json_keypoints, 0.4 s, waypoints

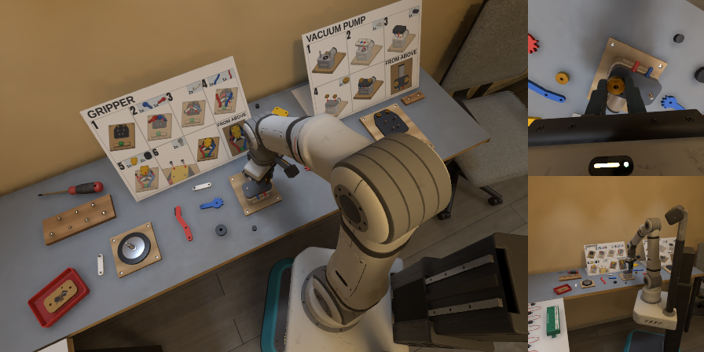R 272 -273 890, 0 1 -100, 48 88 1, 24. Base. Camera 196 114 1651, 10 -46 -88, -99 -14 -3
{"arm": {"points": [272.2, -273.8, 1010.4, 261.8, -292.3, 890.3, 282.8, -254.0, 890.6]}, "base": [0.0, 0.0, 0.000]}

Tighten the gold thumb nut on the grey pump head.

{"arm": {"points": [273.0, -274.3, 1011.3, 254.6, -296.4, 891.1, 291.8, -251.0, 891.4]}, "base": [-0.2, 0.0, 0.000]}
